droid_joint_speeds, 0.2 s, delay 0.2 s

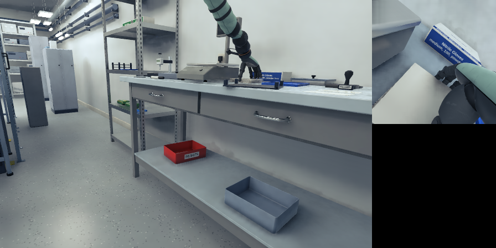R joints -1 19 43 -1 -23 1, 551 31 671, 4 2 -100, 100 3 4, 96, tips 15 -17 120, 27 114 119, 5 114 120, -17 114 118, -40 103 103. Torso joints 600. Base. Camera -480 -673 715, 62 74 -25, 77 -64 2

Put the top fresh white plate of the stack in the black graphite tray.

[0.00, -0.04, 0.13, 0.00, -0.09, 0.00, 0.00, 0.000, 0.000, 0.000, 0.000, 0.000, 0.000, 0.000, 0.000, 0.000, 0.000, 0.000, 0.000, 0.000, 0.000, 0.000, 0.000, 0.000, 0.000, 0.00]
